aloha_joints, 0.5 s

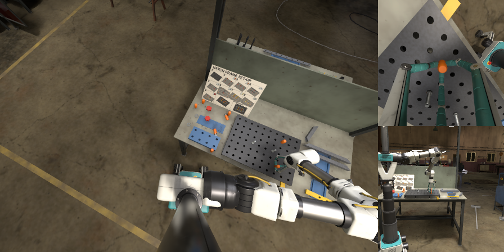R joints 28 109 -77 120 83 -43 -74, 214 -604 881, -4 2 -100, 1 100 2, 17, tips 0 -13 198, 16 10 199, -9 7 198. Torso joints 471. Base. Camera 29 -4 1970, 36 4 -93, 11 -99 -1
[0.488, 1.904, -1.347, 2.089, 1.447, -0.743, -1.287, 0.09, 0.000, -0.013, 0.198, 0.016, 0.010, 0.199, -0.009, 0.007, 0.198, 0.471, 0.000, 0.000, 0.000]

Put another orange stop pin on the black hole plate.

[0.486, 1.907, -1.351, 2.082, 1.455, -0.738, -1.300, 0.19, 0.002, 0.015, 0.187, -0.027, -0.019, 0.172, 0.020, -0.007, 0.185, 0.471, 0.000, 0.000, 0.000]
